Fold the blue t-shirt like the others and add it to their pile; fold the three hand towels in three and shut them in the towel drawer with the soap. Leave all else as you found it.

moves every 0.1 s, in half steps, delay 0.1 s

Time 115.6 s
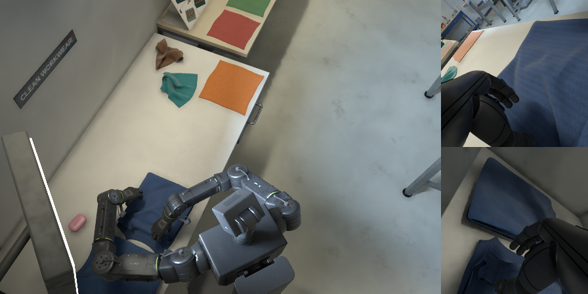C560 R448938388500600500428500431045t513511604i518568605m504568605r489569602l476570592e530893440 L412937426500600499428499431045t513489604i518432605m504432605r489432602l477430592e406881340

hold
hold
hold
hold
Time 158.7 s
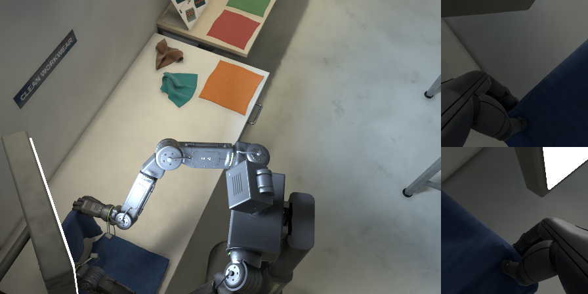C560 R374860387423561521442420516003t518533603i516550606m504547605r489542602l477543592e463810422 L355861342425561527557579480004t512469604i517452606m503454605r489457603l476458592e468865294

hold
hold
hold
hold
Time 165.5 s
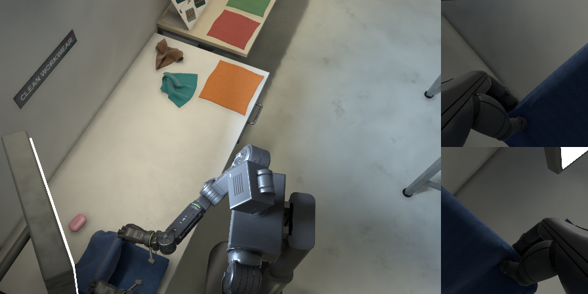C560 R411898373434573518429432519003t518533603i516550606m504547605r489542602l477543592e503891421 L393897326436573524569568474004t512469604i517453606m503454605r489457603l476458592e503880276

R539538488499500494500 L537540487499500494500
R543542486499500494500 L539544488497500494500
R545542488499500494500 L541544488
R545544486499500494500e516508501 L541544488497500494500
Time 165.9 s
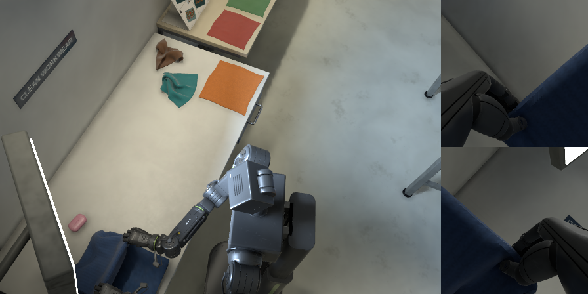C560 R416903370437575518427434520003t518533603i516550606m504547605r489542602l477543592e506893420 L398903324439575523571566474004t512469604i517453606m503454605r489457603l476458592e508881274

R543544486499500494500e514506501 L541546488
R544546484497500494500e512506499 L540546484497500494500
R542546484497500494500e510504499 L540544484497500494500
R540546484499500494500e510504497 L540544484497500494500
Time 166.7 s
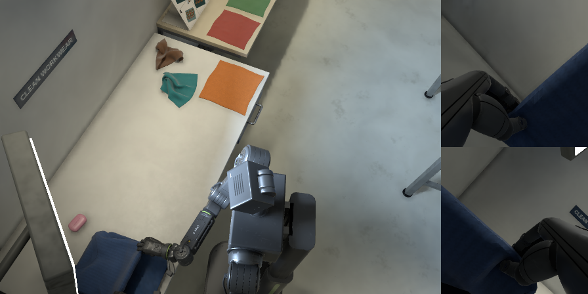C560 R429918365442579516424439521003t518533603i516550606m504547605r489542602l477543592e511895419 L410918319444580521575560472004t512470604i517453605m503454605r489457603l476458592e518882273

R541546486499500494500e511504493 L539548486498498496500
R543546486e515504491 L539546488496500496500
R541546488498500496500 L539544488496500496500
R541546486498500496500 L539544488498500496500
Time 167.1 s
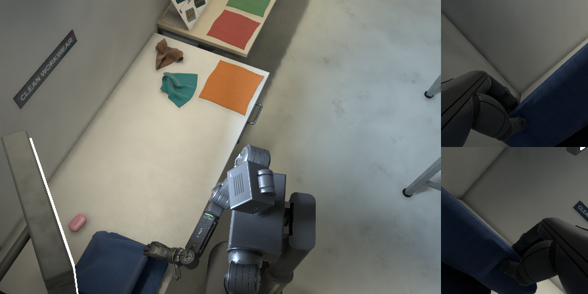C560 R435926362444581516422442522003t518533603i516550606m504547605r489542602l477543592e513895419 L416926316445581521576558472004t512470604i517453605m503454605r489457603l476458592e523884273

R539544486498500496500i501486495 L541544488498500496500
R539542486 L541542488
R535538487 L537538487
R529530491l500499500 L531530491t503479492
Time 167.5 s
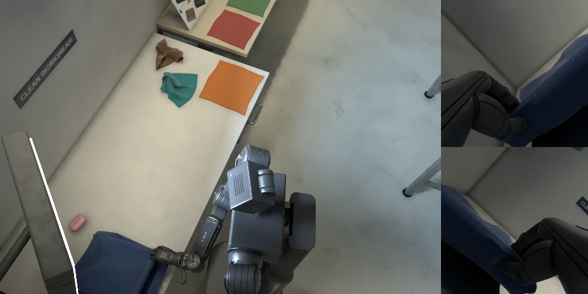C560 R441933360445582515421443522003t518533604i518550606m504547605r489542602l477543592e516896416 L422933314447582520577557471004t512470604i517453605m503454605r489457603l476458592e528884274

R521522494t497518492 L521520494
L514512497
Li500513495
hold
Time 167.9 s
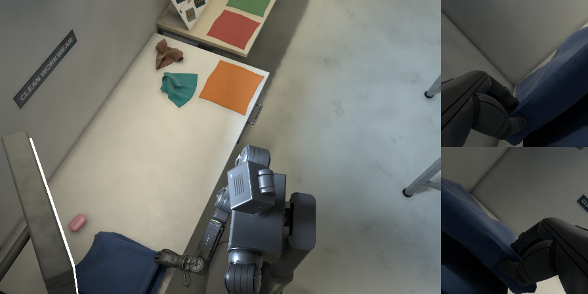C560 R445937358446582515421443522003t518532604i519549606m504547605r489542602l477542592e518896414 L426937313447583520577556471004t512470604i517453605m503454605r489457603l476458592e531885275

Lm500506498r501504499
L502498502
R504498502
Lt502478491m501507497l500501500
Li498513495
R504500502 L504500500
R504502500498498498500 L504502500
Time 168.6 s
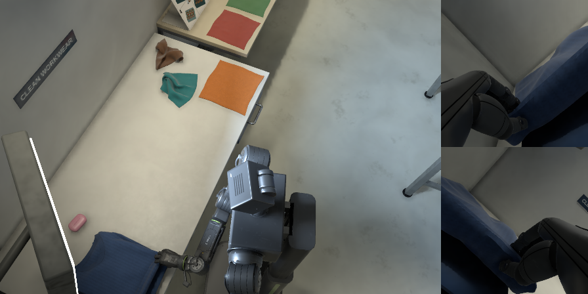C560 R445937358446583515421444522003t518532604i519549606m504547605r489542602l477542592e518896415 L426938313447583520577556471004t513470605i517453606m504455605r489457603l476459592e531885275

R508506499498496496500 L508506499498500498500
R510510497499496494500 L510508497498500496500
R512512497499494494500 L512510497499500494500
R514512497499494494500 L512510497499500494500
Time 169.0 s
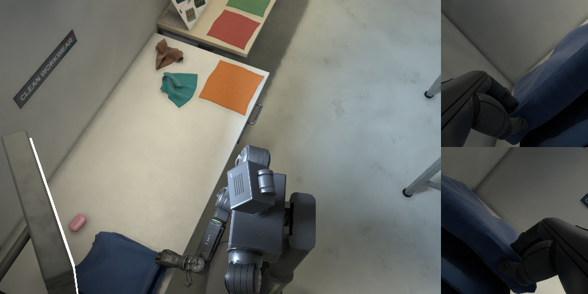C560 R446939358447584514419445521003t518532604i519549606m504547605r489542602l477542592e518896415 L427939312448584519578555470004t512470605i517454606m504455605r489457603l476459592e531885275

R512510499499494494500 L510508497
R510506501498496496500 L508506499498500496500i500513495
hold
Ri498486495 Lr500504499
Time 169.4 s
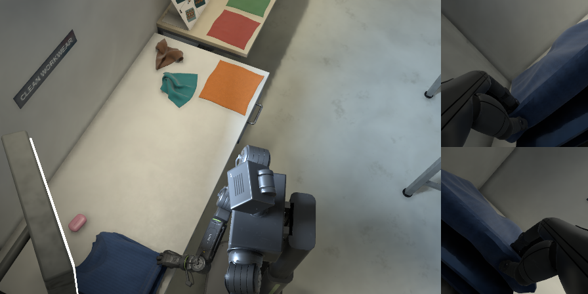C560 R447940358449585512417448519003t518532604i519549606m504547605r489542602l477542592e519897416 L428940312451585519580553470004t512470605i517454606m504455605r489457603l476459592e531884274

hold
L504498500
R502500502t497519492m500494497
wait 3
Ri500486495
R502498500
Rr501498500
hold
hold
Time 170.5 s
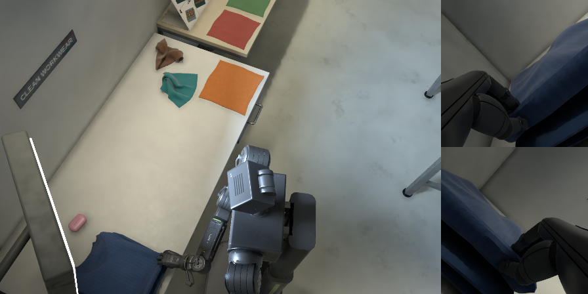C560 R447941358449585512417448519003t518532604i517549606m503546605r489542602l477542592e519897416 L428941311451585519580552470004t512471605i517454606m504455605r488458604l476459592e531884274

hold
Rt497515494i500489496m500497499r500502500l499503500 Lt502482493i500509496m500503498r501500499l499497500
Rt496501498i500501498m500507500r500508500l498508501 Lt501496498i501497499m499493500r500492500l498489501
Rt495487500i500511499m500515500r500516500l499519501 Lt500510500i500486500m499486500r499482499l499479501
Rt495484500i500514499m500515500r500519500l500518500 Lt500514500i500484500m500485500r500481499l501480500
Rt496483501i500513500m500511501r500513499 Lt500516500i500485500m500487500r501486499l502487499
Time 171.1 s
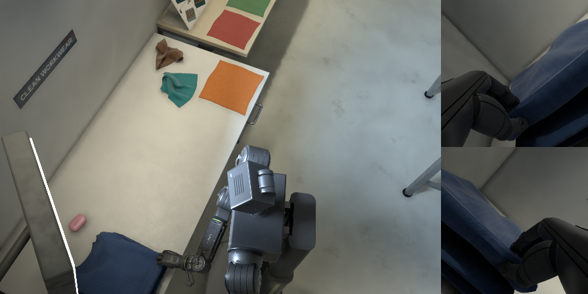C560 R447941357449586512417448519011t515529604i517552605m503553605r489549603l475551593e519897416 L428941311451585519580552470010t513472604i518449605m503448605r488450604l474448593e531884274

Rt499492500i500506500m500505500r500508499l501507499 Lt500508500i500494500m500494500l502494499
Rt500498500i500501500 Lt500502500r501498499
hold
hold
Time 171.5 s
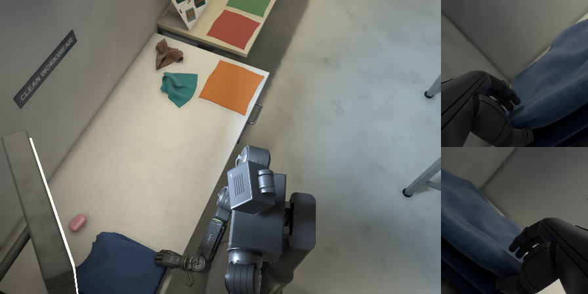C560 R447941357450586512417448519036t513515604i518564605m503563605r489564602l477565592e519897416 L428941311451585519580552470036t513485605i518436606m503437605r489436602l477435592e531884274

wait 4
B498501500
B488503500
L502498500 B473507500
B461511501
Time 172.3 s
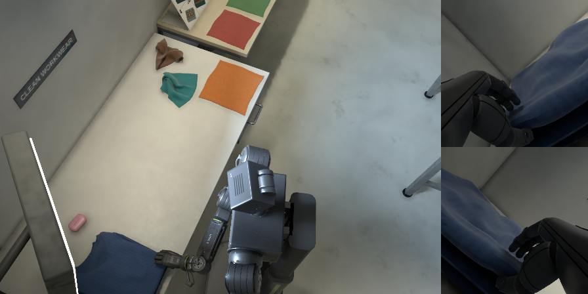C560 R448941357450586511416449519036t513515604i518563605m503563605r489564602l477565592e521897415 L429941311452586518580552470036t513485605i518437606m503437605r490436602l477435592e533884273

B456513501
B460511500
B472508500
hold
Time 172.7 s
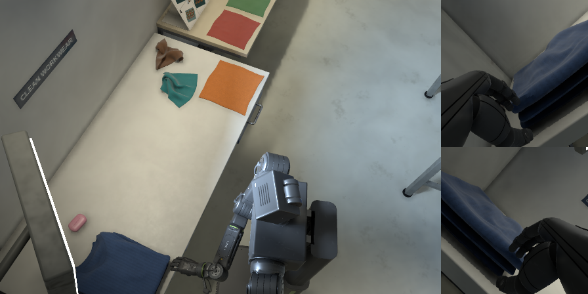C560 R467940349449585512417448519036t513515604i518563605m503563605r489564602l477565592e538897408 L448940303451585519580553470036t513485605i518437606m503437605r490436602l477435592e550884266

hold
hold
hold
hold
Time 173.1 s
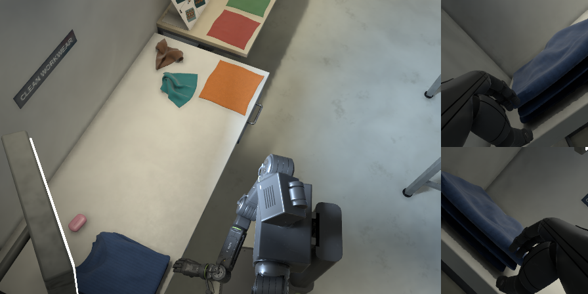C560 R467941349450586511416448519036t513515604i518563605m503563605r489564602l477565592e540897407 L448941303451585518580552470036t513485605i518437606m503437605r490436602l477435592e552884265

hold
R504498500
hold
hold
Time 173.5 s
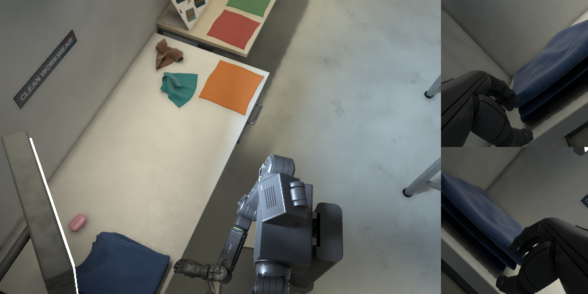C560 R469940348449585512417448519036t513515604i518563605m503563605r489564602l477565592e540897407 L450940302451585519580552470036t513485605i518437606m503437605r490436602l477435592e552884265

hold
hold
R504496502t500499500i500501500m500501500r500501500l500501500 L504496500
R503490506500498498500t500497500i500503500m500503500r500503500l500503500 L506490503t500503500i500497500m500497500r500497500l500496500
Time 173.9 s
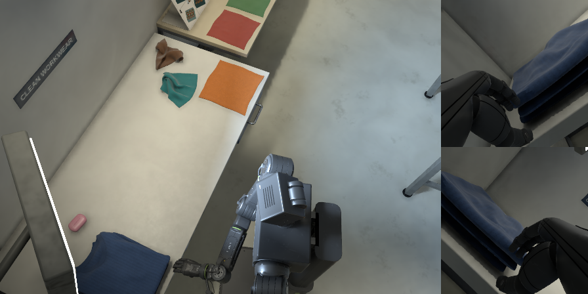C560 R468941349450586512417448519036t513515604i518563605m503563605r489564602l477565592e540897407 L449941303451585518580552470036t513485605i518437606m503437605r490436602l477435592e552884265

R504478516498498496500l500503500e516506518 L507478507498498498500
R507456531499496492500e537512534 L513458513499496494500
R508434547497492488500e556514541 L520436518497494492500
R508414563497490486500e572514545 L524416524497492490500
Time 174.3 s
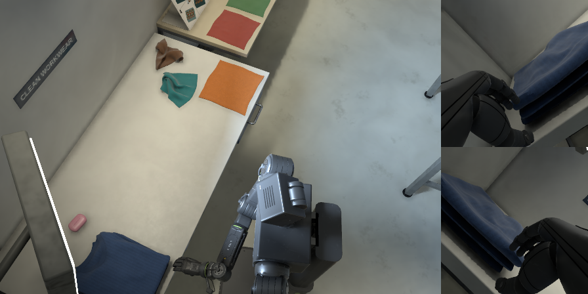C560 R469938350451587511415450518041t513513604i518566605m503566605r489566602l477568592e542898410 L450938303452586518581551471041t513487605i518434606m503434605r490433602l477431592e554883264

R503404577497488484500e577512539 L525406528495490487500
R496404586498490484500e556506541 L521406530495490487500
R488410589498492484500e526502545 L517410530495490486500
R482414589499496486500e500498548 L509414533495490486500
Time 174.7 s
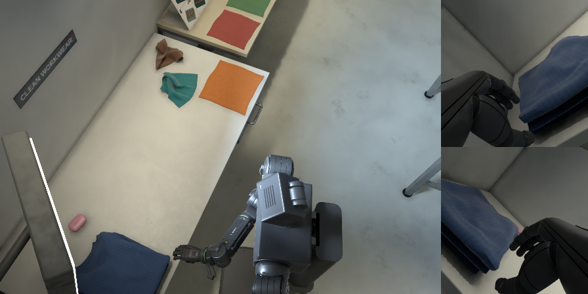C560 R470924360459591506410459514042t513512604i518566605m503566605r489567602l477568592e553900417 L454925307457589513585545474041t513487605i518434606m503434605r490433602l477431592e557880262

R478418586499496488500 L503416536497490486500
R470418590499498488500 L496420540498490484500
R463420593499498486500e464492537 L492422543497492484500
R453422596499498486500e473496508 L488426547496492484500
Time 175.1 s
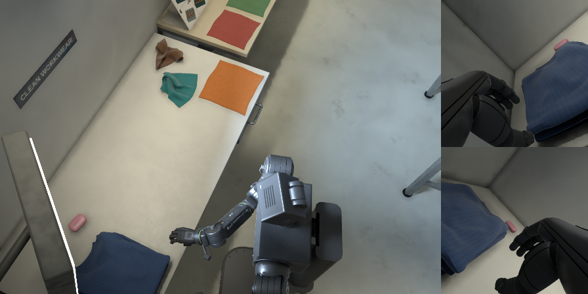C560 R466912374467594504407466512042t513512604i518566605m503566605r489567602l477568592e552899424 L454912312464593510590538478041t513488605i518434606m503434605r490433602l477431592e554880261

R447428599499498486500e485502464 L483428549496492484500
R438432603499498488500e487504420 L479430550497490484500
R432440606499500488500e477498377 L473432550498490484500
R437452593499500490500e466488366 L469436551498490484500
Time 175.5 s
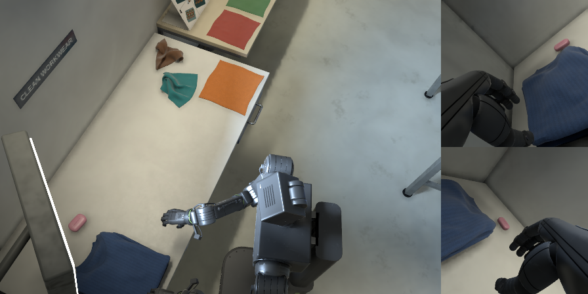C560 R458900389474597503404474511042t513512604i518566605m503566605r489567602l477568592e548899422 L452901319472596506594529482041t513488605i518434606m503434605r490433602l477431592e542883265

R458472562e471486397 L469442551497492486500e378478517
Re483490440 L477460536497494490500e400462493
R495498514 L488476519e436462480
hold
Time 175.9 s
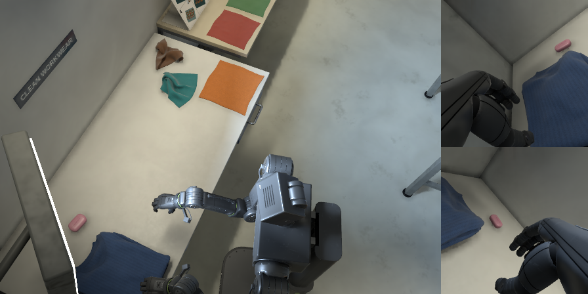C560 R450894401479598502403479511042t513512604i518566605m503566605r489567602l477568592e544898405 L447892327479598503597521486041t513488605i518434606m503434605r490433602l477431592e525882269

R504498502
hold
hold
hold
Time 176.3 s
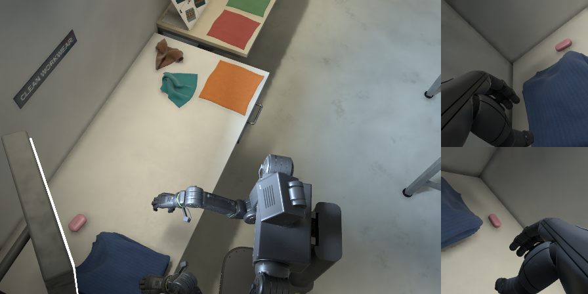C560 R450894401479598502403479511042t513512604i518566605m503566605r489567602l477568592e544897404 L447891327480598503597520487041t513488605i518434606m503434605r490433602l477431592e522880267

hold
B500499500
B500495499
B500488498
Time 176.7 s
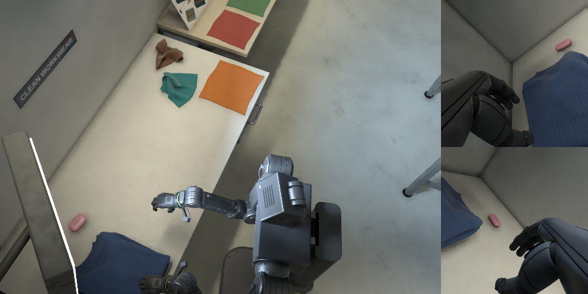C560 R449894401479598502403479511042t513512604i518566605m503566605r489567602l477568592e544897404 L446891327481598503597520487041t513488605i518434606m503434605r490433602l477431592e522880267

B501482496
B501476495
B501470494
B501464493
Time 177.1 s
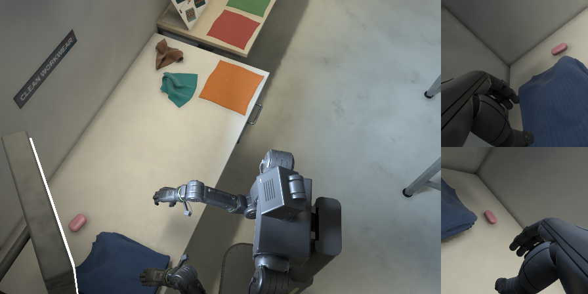C560 R450894409479598503403479512042t513512604i518566605m503566605r489567602l477568592e545897412 L447891335481598503597520486041t513488605i518434606m503434605r490433602l477431592e521880275

B502459492
B502454491
B502449490
B502445489
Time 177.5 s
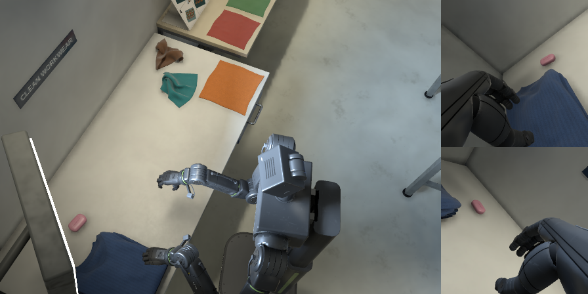C560 R453894429479598503403479514042t513512604i518566605m503566605r489567602l477568592e547897430 L447891356481598504597520484041t513488605i518434606m503434605r490433602l477431592e520880294

B502441488
B502437487
B502434487
B502431486
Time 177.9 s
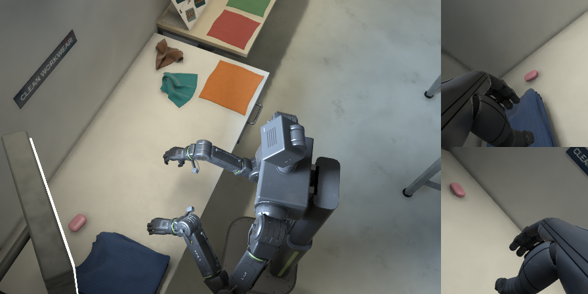C560 R457894459479598504404479518042t513512604i518566605m503566605r489567602l477568592e552897456 L449891385481598504596520480041t513488605i518434606m503434605r490433602l477431592e520880321

B502429486
B502428486
B502427485
B502425485
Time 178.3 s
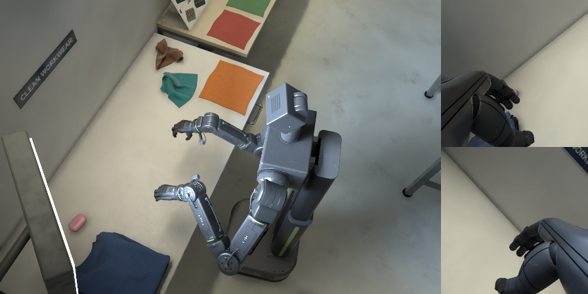C560 R464894494479598505405479522042t513512604i518566605m503566605r489567602l477568592e558897486 L453891421481598505595520476041t513488605i518434606m503434605r490433602l477431592e521880353

B502425485
B503426485
B503427485
B502428486
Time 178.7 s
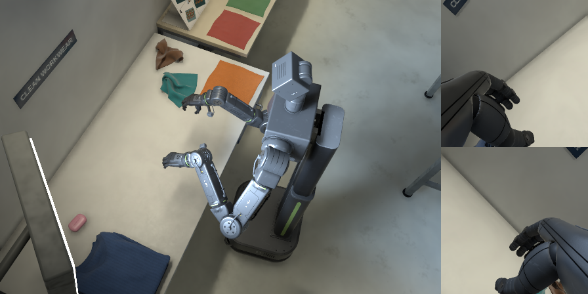C560 R473894531479598506406479526042t513512604i518566605m503566605r489567602l477568592e567897519 L459891458481598506594520472041t513488605i518434606m503434605r490433602l477431592e524880387

B502430487
B502433487
B502436487
B502439488
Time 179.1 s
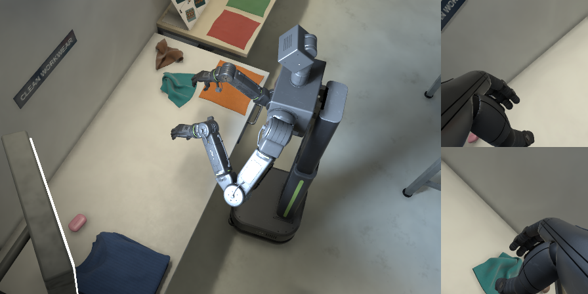C560 R483894565480598506407479530042t513512604i518566605m503566605r489567602l477568592e576897549 L466891493481598507593520468041t513488605i518434606m503434605r490433602l477431592e527880419

B502443489
B502447489
B502452490
B501457491
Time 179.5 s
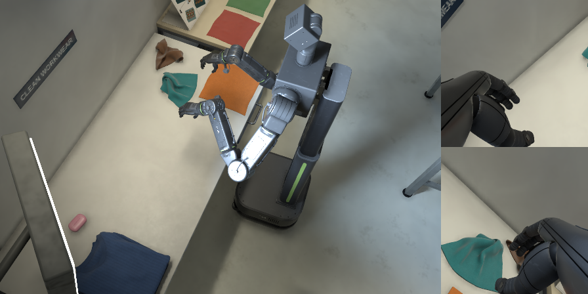C560 R492894593480598507408479533042t513512604i518566605m503566605r489567602l477568592e584897574 L472891521482598507592520465041t513488605i518434606m503434605r490433602l477431592e531880445

B501462493
B501468494
B501474495
B501479495
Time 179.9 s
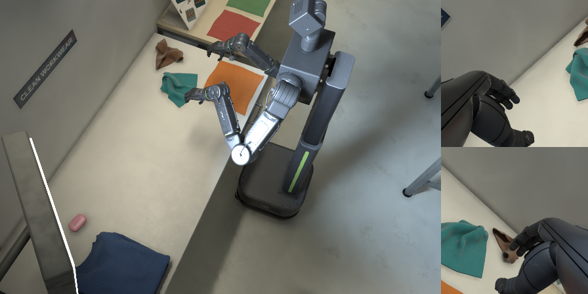C560 R499894611480598507409479535042t513512604i518566605m503566605r489567602l477568592e591897590 L477891540482598508591520463041t513488605i518434606m503434605r490433602l477431592e535880463

B501485497
B500492498
hold
hold
